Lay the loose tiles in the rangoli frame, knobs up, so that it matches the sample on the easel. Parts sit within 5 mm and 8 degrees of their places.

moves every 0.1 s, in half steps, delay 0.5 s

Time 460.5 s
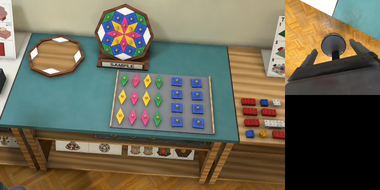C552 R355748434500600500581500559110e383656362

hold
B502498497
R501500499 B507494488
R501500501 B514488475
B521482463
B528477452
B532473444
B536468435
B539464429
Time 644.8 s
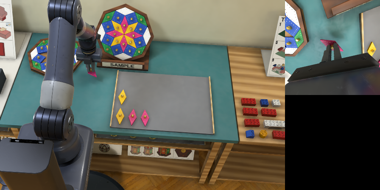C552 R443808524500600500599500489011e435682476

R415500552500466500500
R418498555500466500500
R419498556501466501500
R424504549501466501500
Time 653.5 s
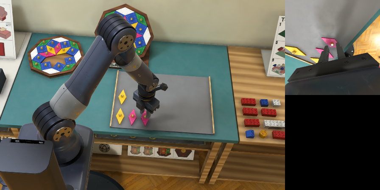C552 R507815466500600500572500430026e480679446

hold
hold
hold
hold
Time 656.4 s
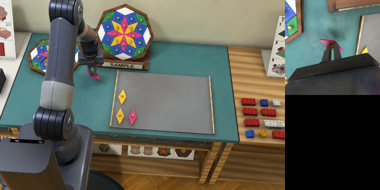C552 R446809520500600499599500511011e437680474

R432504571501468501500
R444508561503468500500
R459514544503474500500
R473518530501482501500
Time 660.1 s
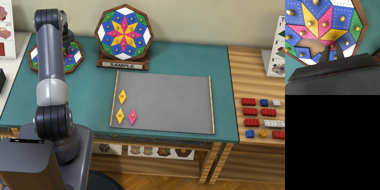C552 R407819560500600499575500566022e416710493

R553476436500508500500
R564484424500510500500
R564492419500510500500
R564494416500508500500
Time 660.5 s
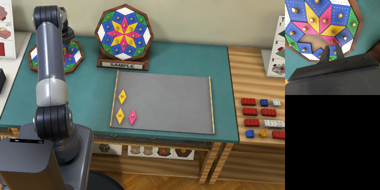C552 R408814558500600500575500566022e417705490

R566496414500508500500
R566498414500508500500
R566500414499508499500
R563498414499510499500
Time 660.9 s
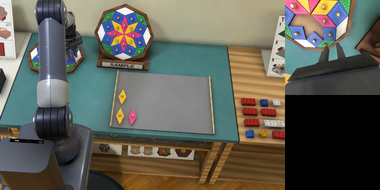C552 R419809545500600500580500560026e423692484

R563498414500510500500
R567498416500508500500
R567498419499508499500
R566498417499508499500
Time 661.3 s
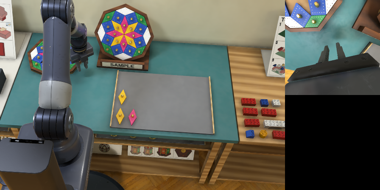C552 R435808524500600500584500555026e431682476

R566500414500508500500
R566500417500510500500
R566500417499510499500
R566500417499508499500
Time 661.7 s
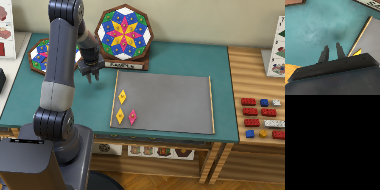C552 R449808506500600500587500549026e440675468

R561506421499508499500
R553516431499510499500
R544524444499508499500
R532528461500506500500
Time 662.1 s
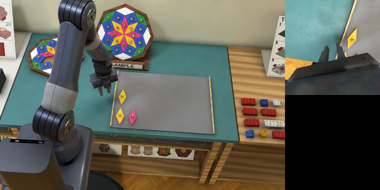C552 R464808488500600501591500542026e450671460

R518522478
hold
R501502499499500499500
hold
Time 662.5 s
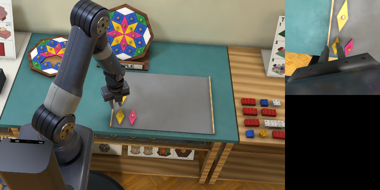C552 R476811472500600500593500536026e460671453

hold
R500498500
hold
hold
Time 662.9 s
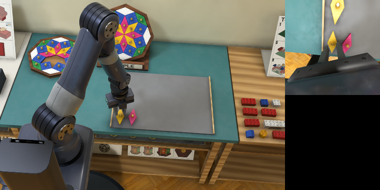C552 R480814468500600500594500535026e466674453

R499500501
hold
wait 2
R499512499
R499524499
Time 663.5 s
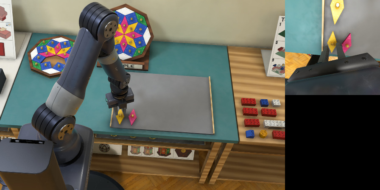C552 R480814468500600500594500535026e466674453

R501526499
R500520497
R500512497
hold
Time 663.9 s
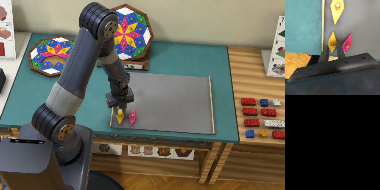C552 R479815468500600500594500535026e466674453

hold
R499498499500500500474
hold
hold
